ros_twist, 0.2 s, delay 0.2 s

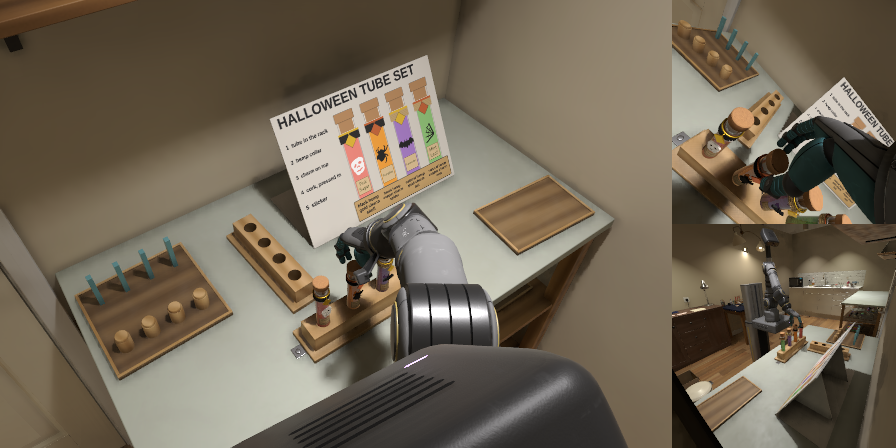R 413 -170 170, 0 0 -100, 100 0 0, 44, tips 13 11 105, 20 67 105, 6 68 105. Base. Camera -71 211 960, 55 -39 -74, -57 -82 0

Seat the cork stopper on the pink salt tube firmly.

twist: {linear: {x: 0.013, y: 0.160, z: 0.002}, angular: {x: -0.01, y: -0.01, z: 0.53}}
gripper: {position: 0.044}
thumb: {thumb_x: 0.000, thumb_y: 0.000, thumb_z: 0.000}
index: {index_x: 0.000, index_y: 0.000, index_z: 0.000}
middle: {middle_x: 0.000, middle_y: 0.000, middle_z: 0.000}
cmd_vel: {linear: {x: 0.000, y: 0.000}, angular: {z: 0.00}}
